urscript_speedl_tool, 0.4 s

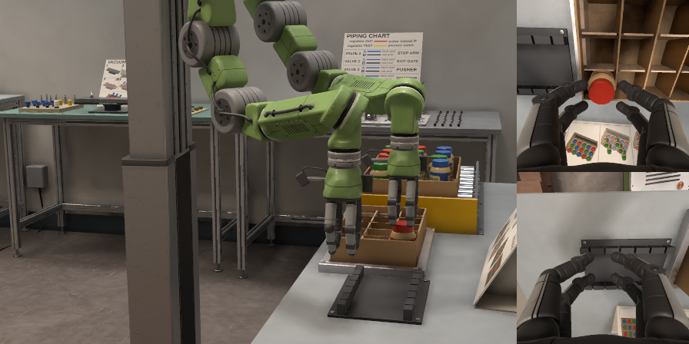R 154 412 1434, 0 100 0, 26 0 97, 24, tips 19 -20 146, 18 20 146, -18 20 146, -18 -20 147. L 306 419 1664, 0 100 0, 27 0 96, 43, tips 19 30 146, 18 -30 146, -18 -31 146, -18 30 146. Base. Camera 474, 0 19 98, 100 1 0

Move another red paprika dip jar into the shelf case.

speedl(in_tool([0.000, 0.000, 0.000, 0.00, 0.00, 0.00]), a=5) # right
rq_move(206) # right
set_thumb([0.000, 0.000, 0.000]) # right
set_index([0.000, 0.000, 0.000]) # right
set_middle([0.000, 0.000, 0.000]) # right
set_ring([0.000, 0.000, 0.000]) # right
speedl(in_tool([0.042, 0.190, -0.083, 0.00, 0.00, 0.00]), a=5) # left
rq_move(166) # left
set_thumb([0.000, -0.003, 0.000]) # left
set_index([0.000, 0.004, 0.000]) # left
set_middle([0.000, 0.006, 0.000]) # left
set_ring([0.000, -0.003, 0.000]) # left
set_base([0.000, 0.000, 0.000])
